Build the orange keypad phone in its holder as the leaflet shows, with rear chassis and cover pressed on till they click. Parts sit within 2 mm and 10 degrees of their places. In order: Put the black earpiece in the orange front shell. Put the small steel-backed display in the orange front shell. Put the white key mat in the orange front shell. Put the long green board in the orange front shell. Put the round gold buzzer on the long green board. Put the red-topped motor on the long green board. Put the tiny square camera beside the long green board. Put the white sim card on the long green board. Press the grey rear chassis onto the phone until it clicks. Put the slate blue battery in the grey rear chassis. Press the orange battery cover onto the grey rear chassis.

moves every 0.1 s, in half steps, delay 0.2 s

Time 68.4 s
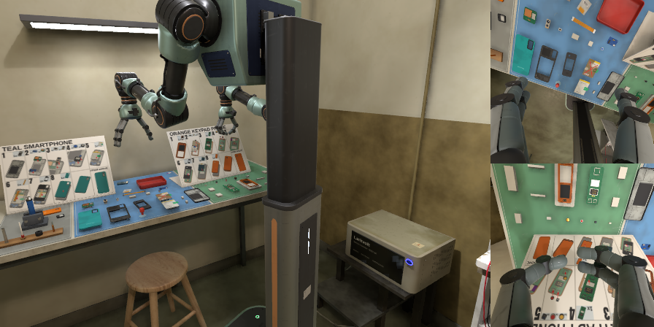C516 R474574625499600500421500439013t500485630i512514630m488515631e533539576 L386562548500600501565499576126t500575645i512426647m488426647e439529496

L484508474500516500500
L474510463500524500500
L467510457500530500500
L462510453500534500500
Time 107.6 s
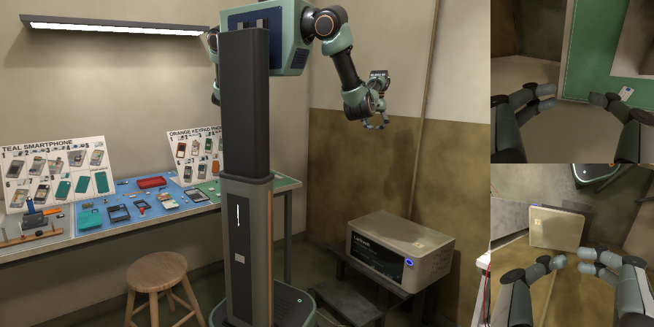C516 R650567598500600501431500573013t500485630i512514630m488515631e608533534 L496603710500600499418499443042t500530629i512471631m488471631e470527636

L438524493502520500500
L431528482500518500500
L426526477500516500500
L423524473500516500500
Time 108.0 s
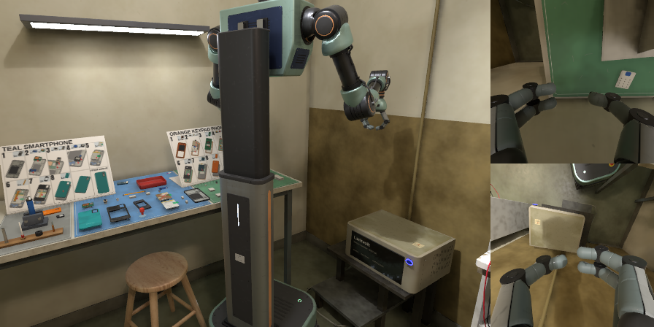C516 R650567598500600501431500573013t500485630i512514630m488515631e608533534 L487608711500600499411499455042t500530629i512471631m488471631e465526637

L429524470500512500500
L437524471500506500500
L439528469
L443526470502502500500
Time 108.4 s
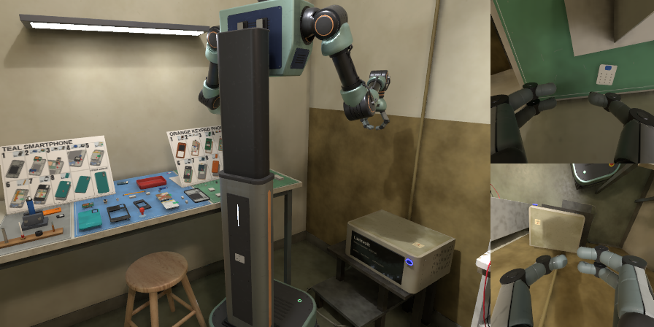C516 R650567598500600501431500573013t500485630i512514630m488515631e608533534 L470614705500600499406499465042t500530629i512471631m488471631e455526633

L449524469
L453518473
L464512477
L475506484
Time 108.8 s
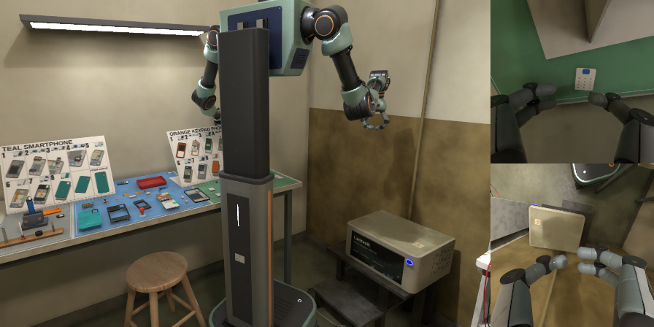C516 R650567598500600501431500573013t500485630i512514630m488515631e608533534 L460619700500600500406500466042t500530629i512471631m488471631e447526628

L488502490
hold
hold
hold
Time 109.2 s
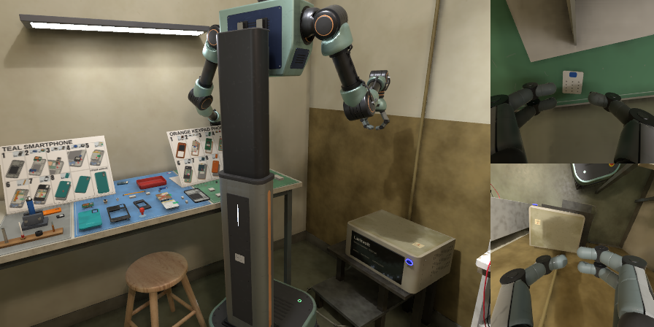C516 R650567598501600501431500573013t500485630i512514630m488515631e608533534 L454622697500600500406500466042t500530629i512471631m488471631e443526626

hold
hold
hold
L502498498
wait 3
L500502498
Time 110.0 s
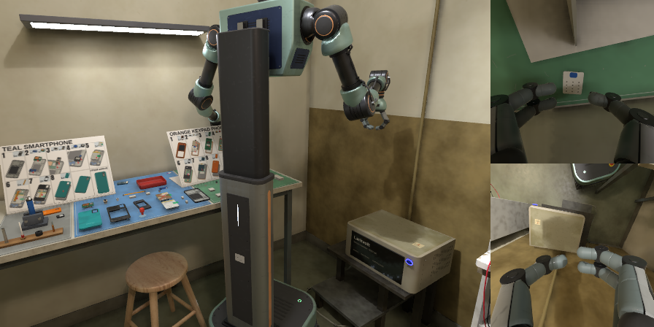C516 R650567598501600501431500573013t500485630i512514630m488515631e608533534 L455622697500600500406500466042t500530629i512471631m488471631e443526626

L500508498
L500514498
L500518498
L498522500500500502500
L498522500
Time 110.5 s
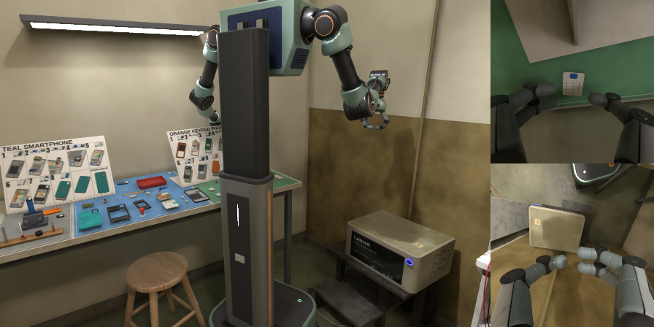C516 R650567598501600501431500573013t500485630i512514630m488515631e608533534 L455624697500600500406500466042t500530629i512471631m488471631e445526626

L500518498500502500500
L502514498500502500500
L500512498
L500508500
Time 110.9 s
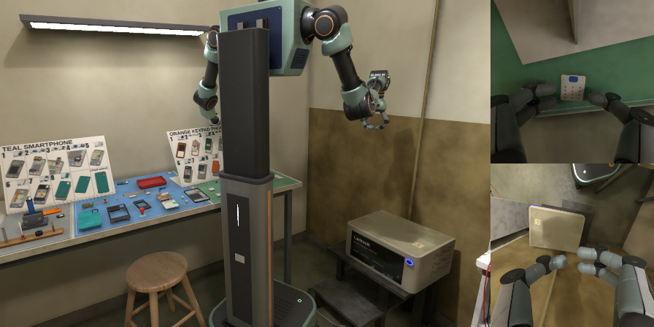C516 R650567598501600501431500573013t500485630i512514630m488515631e608533534 L454628697499600499406499467042t500530629i512471631m488471631e449527629

L500504498
hold
L500498498
hold
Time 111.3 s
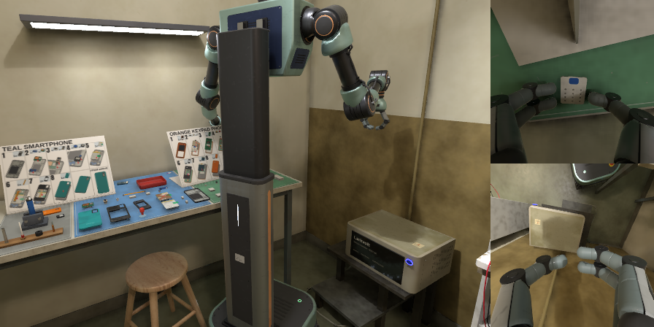C516 R650567598501600501431500573013t500485630i512514630m488515631e608533534 L455631697499600499406499467042t500530629i512471631m488471631e452527630

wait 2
L498500498
L498504498
L497506496
L499508496
L500508498
